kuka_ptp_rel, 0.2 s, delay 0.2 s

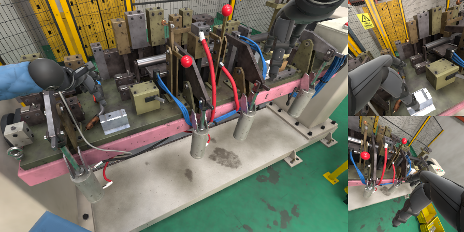R joints 107 20 -81 92 -110 92 -110, 539 -47 358, 0 0 -100, 100 0 0, 96, tips 17 -13 122, 29 106 124, 6 107 125, -18 107 121. L joints 55 84 -63 118 38 -57 99, 505 450 168, 35 -21 -91, -72 -68 -12, 96, tips 17 13 122, 29 -106 123, 6 -107 125, -13 -40 67. Torso joints 520. Camera 101 30 553, 68 24 -70, 34 -94 0

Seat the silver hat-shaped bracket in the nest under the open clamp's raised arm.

L: PTP_REL {A1 -0.50, A2 0.23, A3 -0.14, A4 0.18, A5 -0.69, A6 0.77, A7 1.28}
